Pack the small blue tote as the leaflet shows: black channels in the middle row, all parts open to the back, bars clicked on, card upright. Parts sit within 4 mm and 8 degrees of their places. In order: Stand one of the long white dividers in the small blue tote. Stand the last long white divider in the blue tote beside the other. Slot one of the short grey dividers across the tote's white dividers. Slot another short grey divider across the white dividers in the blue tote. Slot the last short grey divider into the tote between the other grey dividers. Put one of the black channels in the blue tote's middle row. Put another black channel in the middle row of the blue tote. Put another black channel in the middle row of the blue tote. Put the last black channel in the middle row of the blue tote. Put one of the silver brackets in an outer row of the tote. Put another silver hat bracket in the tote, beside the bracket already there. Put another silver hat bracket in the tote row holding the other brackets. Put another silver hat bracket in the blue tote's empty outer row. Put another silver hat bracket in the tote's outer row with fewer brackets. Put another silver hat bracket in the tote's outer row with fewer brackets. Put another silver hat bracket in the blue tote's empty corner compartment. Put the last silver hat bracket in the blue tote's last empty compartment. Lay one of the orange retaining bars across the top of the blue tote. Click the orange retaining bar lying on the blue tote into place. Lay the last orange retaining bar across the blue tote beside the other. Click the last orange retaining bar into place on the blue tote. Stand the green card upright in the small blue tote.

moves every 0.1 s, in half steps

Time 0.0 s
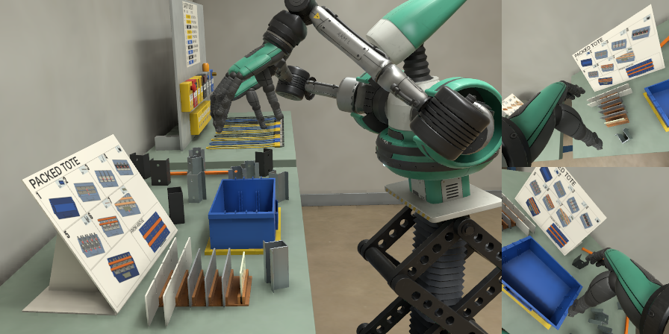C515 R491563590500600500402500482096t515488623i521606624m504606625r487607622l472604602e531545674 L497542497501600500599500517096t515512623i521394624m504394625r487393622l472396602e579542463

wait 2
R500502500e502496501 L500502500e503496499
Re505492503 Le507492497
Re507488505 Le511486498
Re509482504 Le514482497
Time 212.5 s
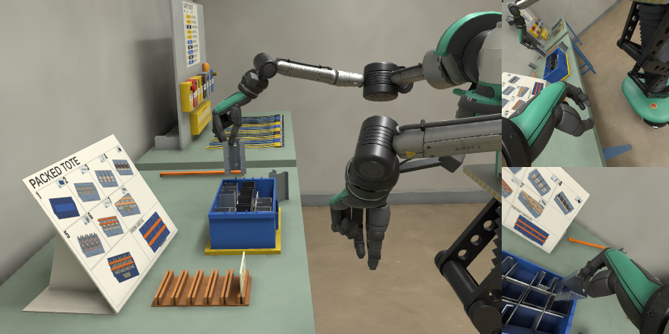C515 R482573594500600499402500520000t515540624i524550626m506552625r490543556l478542551e587540613 L543587436503600503502503400024t515472624i524434625m506434625r490460566l479461559e610523372

R536498483500568500500
R537498482500568500500
R537500482498568499500
R536500483498568499500
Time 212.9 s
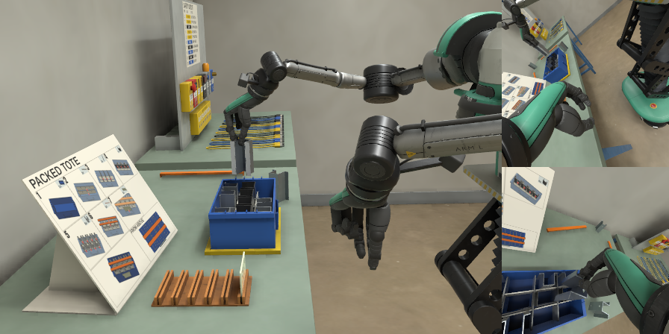C515 R489573591498600499422499563000t515540624i524550626m506552625r490543556l478542551e587542612 L543587436503600503502503400024t515472624i524434625m506434625r490460566l479461559e610523372

R536500483498568499500e473504476
R536498483498568499500
R536496483498568499500
R536500483499564497500
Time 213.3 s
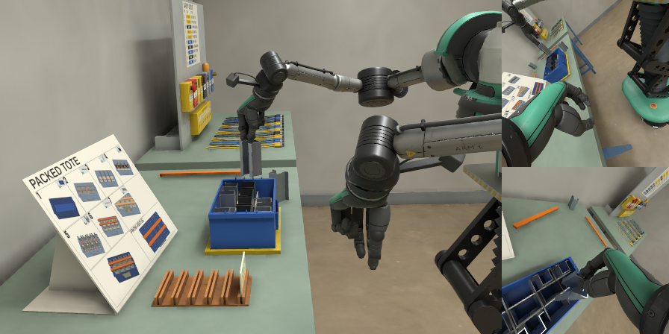C515 R496573588497600498459500591000t515540624i524550626m506552625r490543556l478542551e582544607 L543587436503600503502503400024t515472624i524434625m506434625r490460566l479461559e610523372

R532500481499560497500e470464487
R530502481498558499500e472414502
R532502488498562499500e473392504
R530512491498554499500e479418495
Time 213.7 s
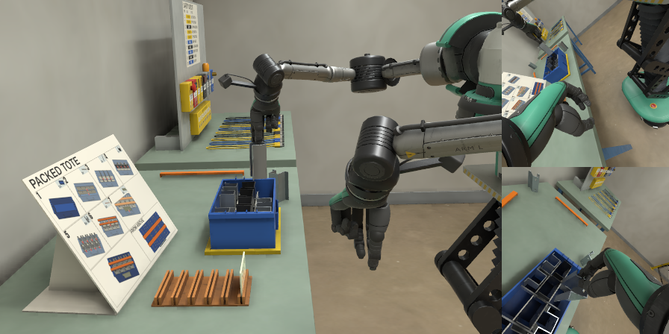C515 R503574585496600499499501600000t515540624i524550626m506552625r490543556l478542551e576532606 L543587436503600503502503400024t515472624i524434625m506434625r490460566l479461559e610523372

R523528494498538499500e485460490
R512528496498520499500e491488492
R506514499e495492497
R500504500498502499500e497498498
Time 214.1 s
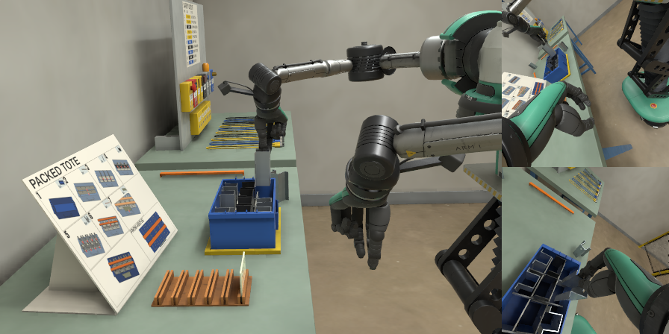C515 R506579584496600500517501598000t515540624i524550626m506552625r490543556l478542551e575526605 L543587436503600503502503400024t515472624i524434625m506434625r490460566l479461559e610523372

hold
hold
hold
hold
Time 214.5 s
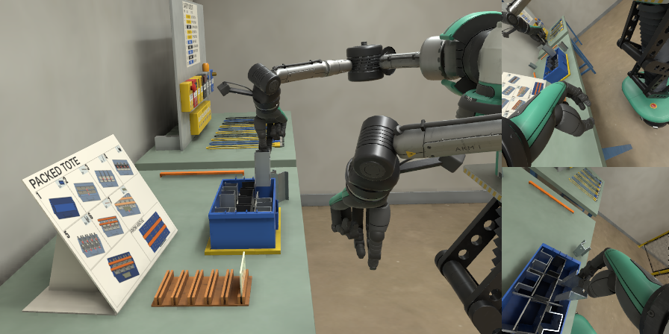C515 R506579584496600499517501598000t515540624i524550626m506552625r490543556l478542551e574526605 L543587436503600503502503400024t515472624i524434625m506434625r490460566l479461559e610523372

R502500501
R502508501504496498500
R503520502505494496500e497496498
R503538499e497496498
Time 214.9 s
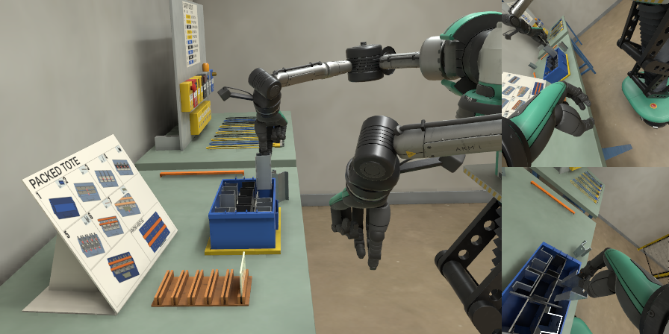C515 R506582585498600502515499599000t515540624i524550626m506552625r490543556l478542551e574526605 L543587436503600503502503400024t515472624i524434625m506434625r490460566l479461559e610523372

R502552501501498498500e496506495
R500560500e497520493
R500560500e497522493
R502562501e497524493
